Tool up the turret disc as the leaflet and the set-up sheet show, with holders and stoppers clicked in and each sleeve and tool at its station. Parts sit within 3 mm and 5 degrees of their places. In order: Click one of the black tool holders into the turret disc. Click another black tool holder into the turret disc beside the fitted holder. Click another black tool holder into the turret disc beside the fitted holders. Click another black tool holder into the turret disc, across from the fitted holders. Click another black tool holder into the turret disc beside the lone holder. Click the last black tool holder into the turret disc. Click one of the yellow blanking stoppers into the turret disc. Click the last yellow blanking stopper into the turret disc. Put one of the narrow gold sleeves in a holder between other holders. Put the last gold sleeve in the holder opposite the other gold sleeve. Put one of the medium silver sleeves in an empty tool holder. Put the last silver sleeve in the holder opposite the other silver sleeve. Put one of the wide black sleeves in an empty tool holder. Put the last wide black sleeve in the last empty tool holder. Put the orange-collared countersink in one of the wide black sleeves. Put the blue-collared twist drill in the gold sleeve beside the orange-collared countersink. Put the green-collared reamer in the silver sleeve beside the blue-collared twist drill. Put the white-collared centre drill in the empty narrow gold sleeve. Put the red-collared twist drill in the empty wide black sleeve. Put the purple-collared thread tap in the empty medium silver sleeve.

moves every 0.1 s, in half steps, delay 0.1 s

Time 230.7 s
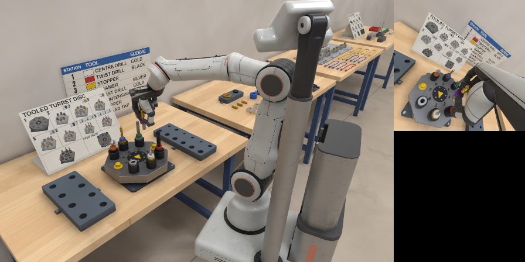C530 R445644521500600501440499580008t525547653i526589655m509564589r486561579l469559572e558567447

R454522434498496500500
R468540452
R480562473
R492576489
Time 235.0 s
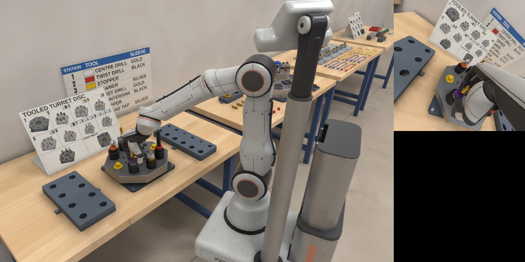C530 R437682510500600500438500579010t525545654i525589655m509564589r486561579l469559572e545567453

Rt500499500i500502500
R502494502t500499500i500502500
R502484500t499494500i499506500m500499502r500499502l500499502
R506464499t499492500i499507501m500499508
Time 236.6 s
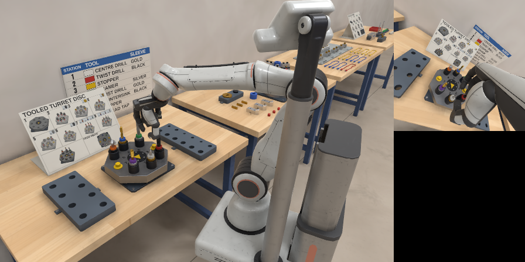C530 R456643501499600500438499579021t524537655i524597656m509562605r486557593l470555584e577571441

hold
hold
hold
hold
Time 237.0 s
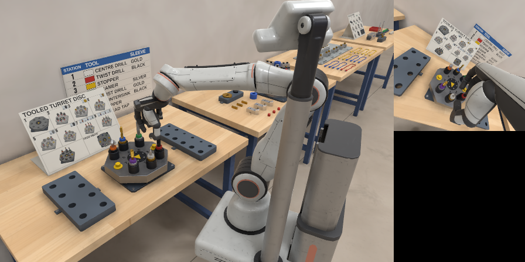C530 R457644501500600500438500579021t524537655i524597656m509562605r486557594l470555584e577571441

hold
hold
hold
hold
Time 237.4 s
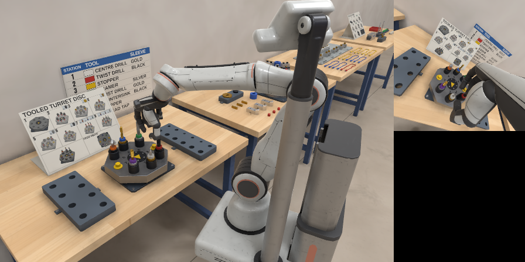C530 R457644501500600500438500579021t524537655i524597656m509562605r486557594l470555584e577571441

done
